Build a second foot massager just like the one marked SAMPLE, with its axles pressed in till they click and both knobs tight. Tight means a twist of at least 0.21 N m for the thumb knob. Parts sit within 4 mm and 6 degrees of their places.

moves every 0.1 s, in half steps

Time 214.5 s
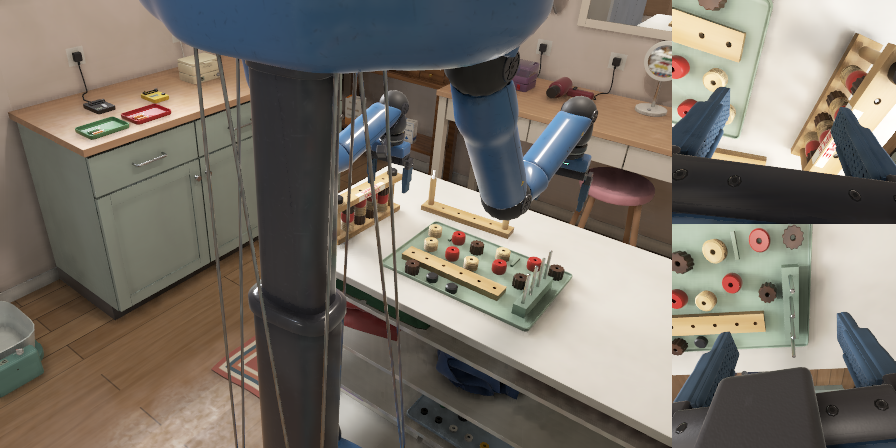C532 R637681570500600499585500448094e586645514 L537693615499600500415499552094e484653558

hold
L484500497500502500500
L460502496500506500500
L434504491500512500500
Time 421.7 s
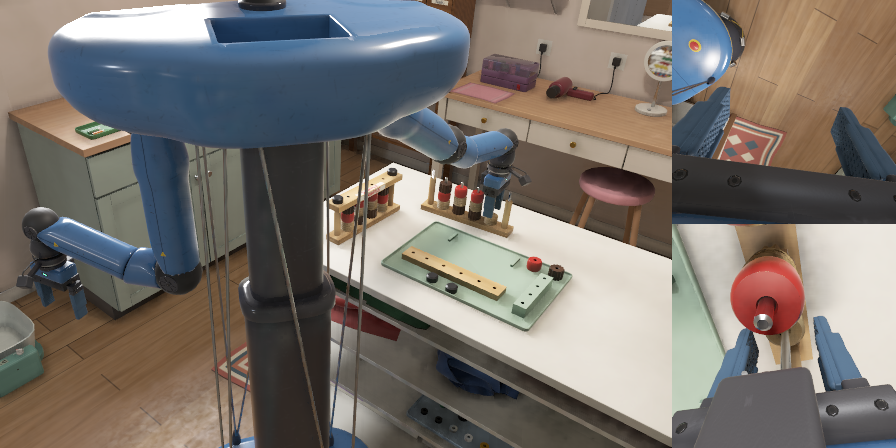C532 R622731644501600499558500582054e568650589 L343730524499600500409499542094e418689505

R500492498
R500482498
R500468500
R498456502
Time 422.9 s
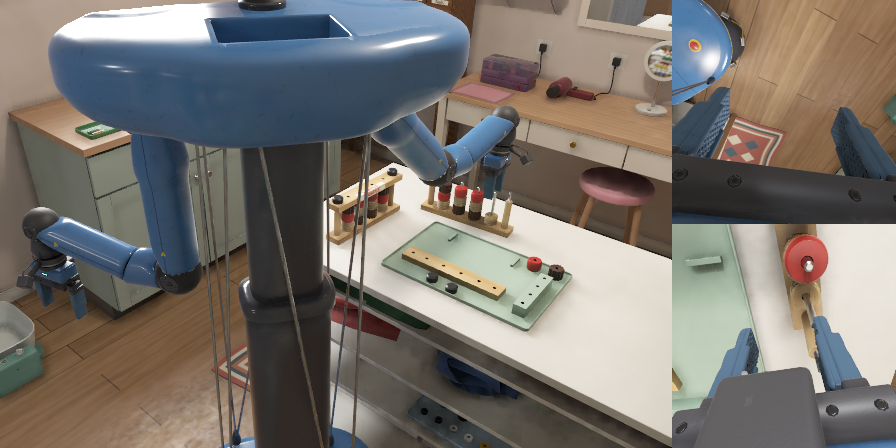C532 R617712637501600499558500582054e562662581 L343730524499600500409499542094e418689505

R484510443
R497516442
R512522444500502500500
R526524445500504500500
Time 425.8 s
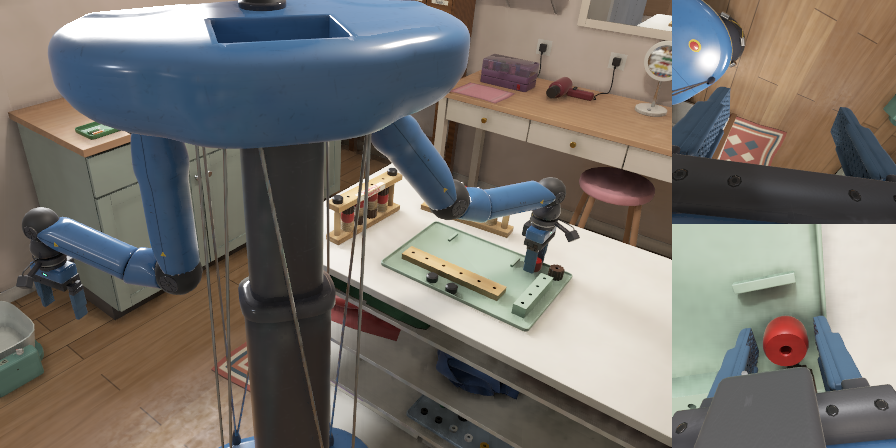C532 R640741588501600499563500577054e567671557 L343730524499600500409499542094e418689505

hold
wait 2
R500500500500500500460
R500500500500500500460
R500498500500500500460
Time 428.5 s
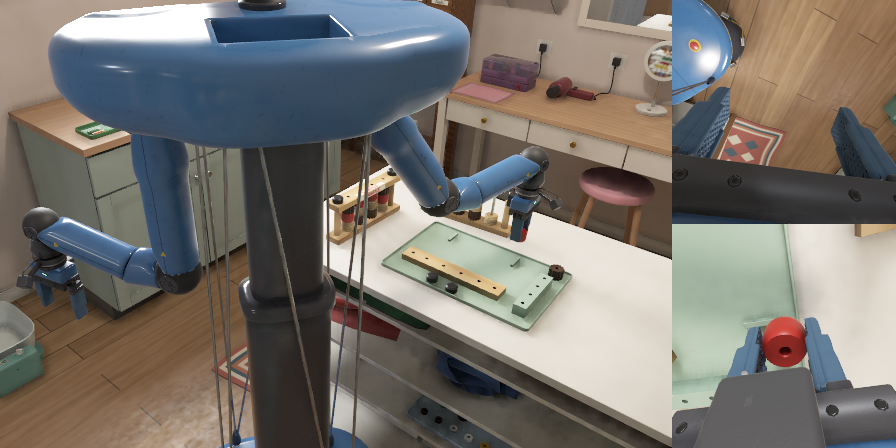C532 R630726605501600499561500579038e562672563 L343730524499600500409499542094e418689505

R461470564500498500500
R461464562500496500500
R459458562
R461456556500498500500
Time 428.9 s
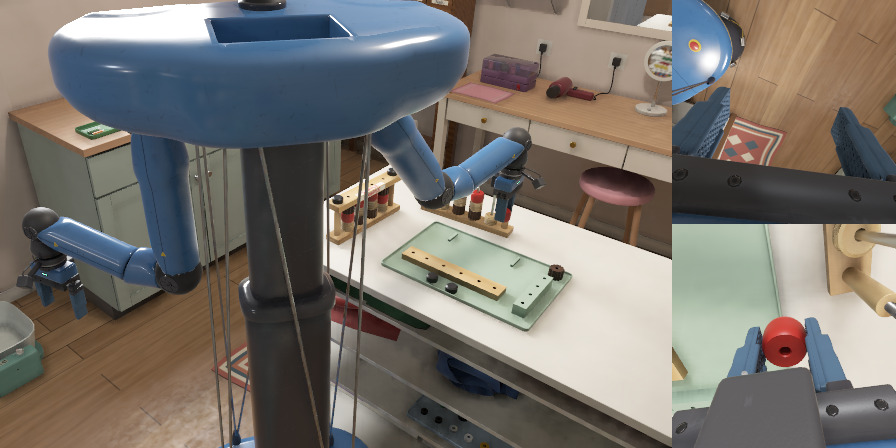C532 R621718620501600499559500581038e560670570 L343730524499600500409499542094e418689505

R464458550500498500500
R472464543
R480472535500498502500
R491482534
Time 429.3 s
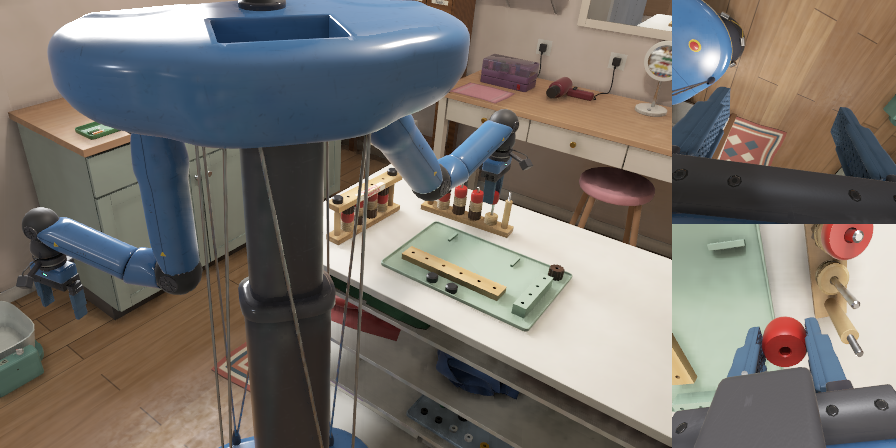C532 R614710630501600499558500582038e559668575 L343730524499600500409499542094e418689505

R499490532
R509496532
R521498533
R525500531
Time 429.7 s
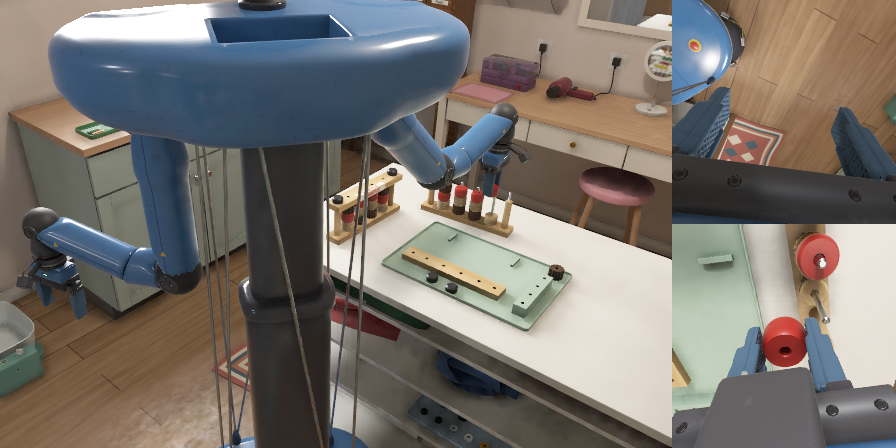C532 R616709637500600499558501582038e562662581 L343730524499600500409499542094e418689505

R525500531
R523500529
R519500525
R511500517
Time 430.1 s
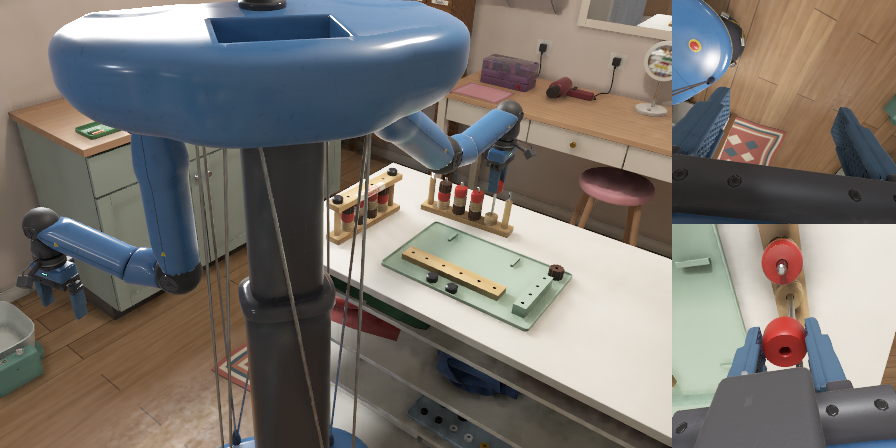C532 R621709643500600499558501582038e566655586 L343730524499600500409499542094e418689505

R506500508
hold
hold
hold
R500500500
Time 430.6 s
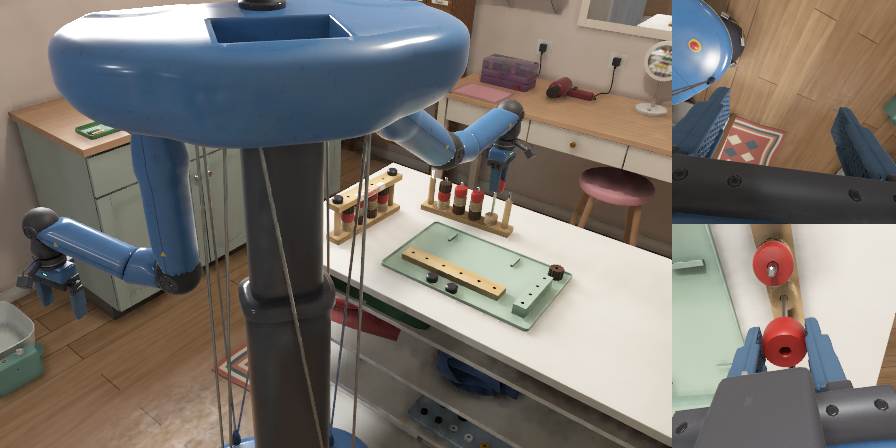C532 R622709644500600499558501582038e567653587 L343730524499600500409499542094e418689505

R498502502
R496504502
R496506500
R498506498
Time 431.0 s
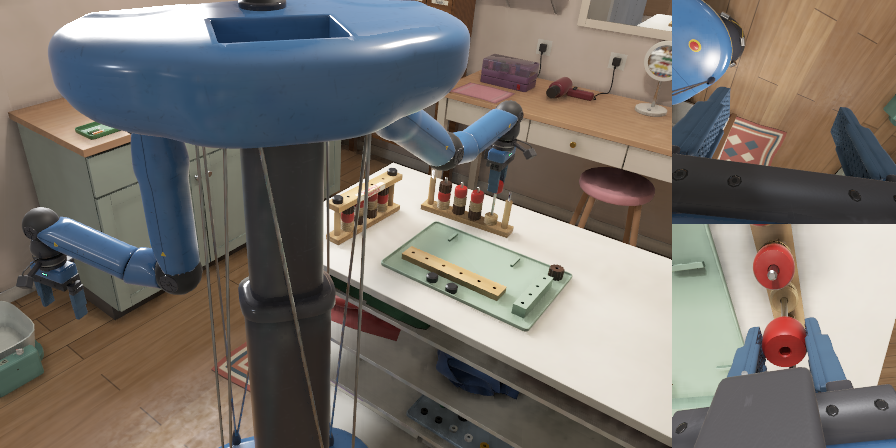C532 R621710645500600499558501582038e567654587 L343730524499600500409499542094e418689505

R500506500
R500508500
R500508500
R500508498
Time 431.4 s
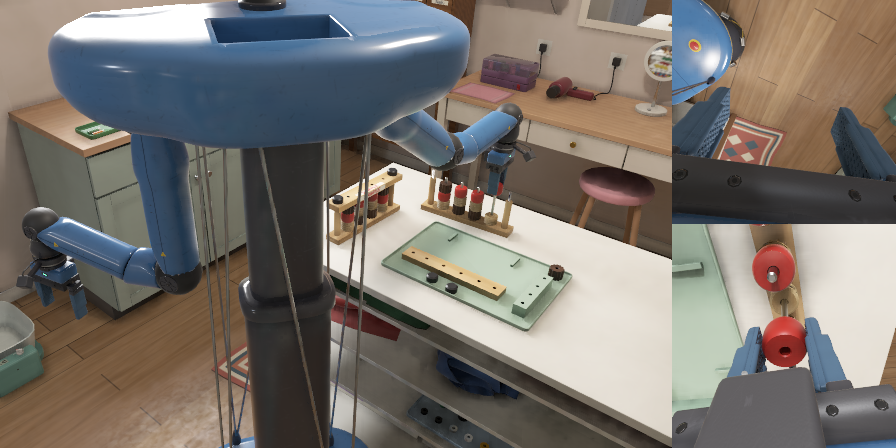C532 R621712644500600499558501582038e567654587 L343730524499600500409499542094e418689505

R500508500
R500508500
R500504500
hold
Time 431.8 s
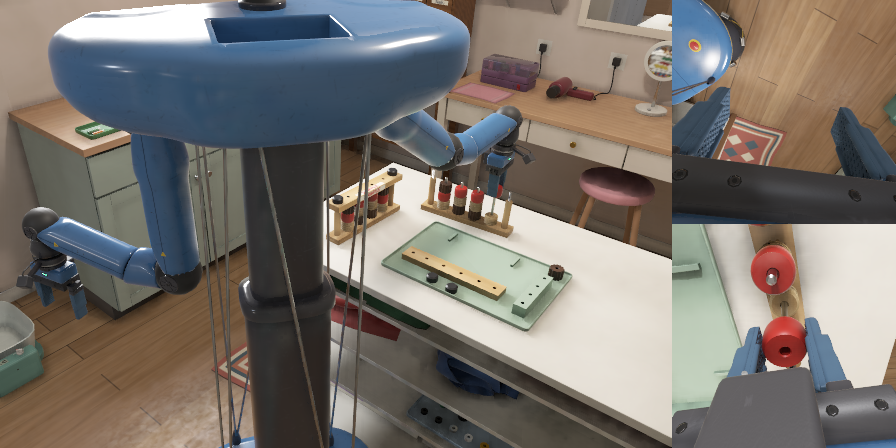C532 R621714644500600499558501582038e567654587 L343730524499600500409499542094e418689505

hold
R500506500
R500516500
R498524500
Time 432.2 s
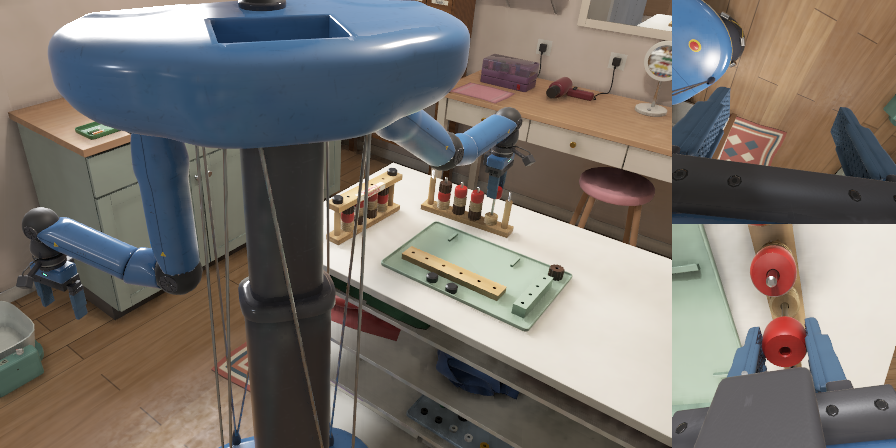C532 R621716644500600499558501582038e567653587 L343730524499600500409499542094e418689505

R498532500
R498540498
R498544498
R498542500
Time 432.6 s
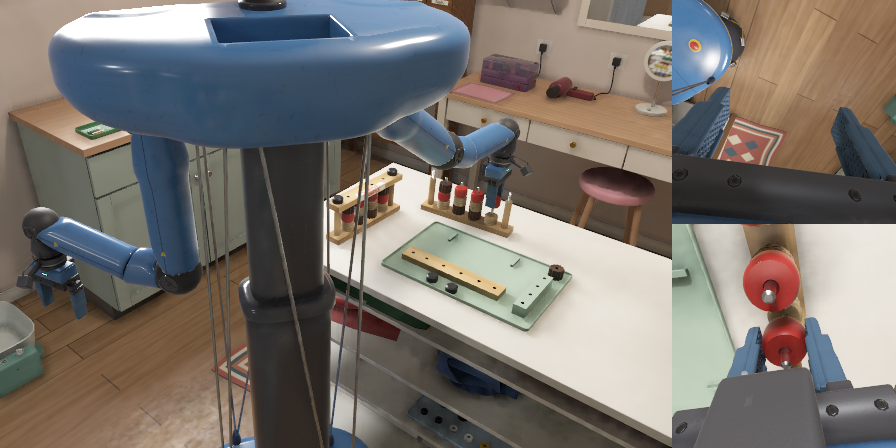C532 R621724644501600499558501582038e567653587 L343730524499600500409499542094e418689505

R498538500
R500528500
R500516500
R500506500
